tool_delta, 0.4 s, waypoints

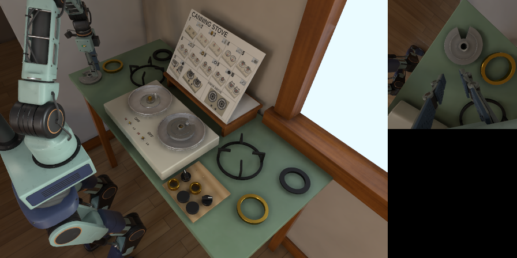R -456 804 1082, 0 100 -1, -3 1 100, 37. Base. Camera 895, 1 75 66, 100 -1 0

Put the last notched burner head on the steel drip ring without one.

R556551528499501474500 B500500500
